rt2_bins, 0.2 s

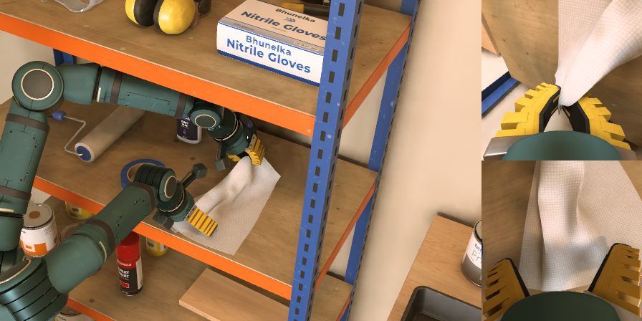R 286 539 967, 9 52 -85, 98 -17 0, 87. L 345 710 1042, 36 43 -83, -92 1 -40, 4. Camera 859 -380 2006, -35 70 -63, 88 47 4

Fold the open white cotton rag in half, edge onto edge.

0 125 125 139 128 128 126 118 128 128 128 128 128 128 238
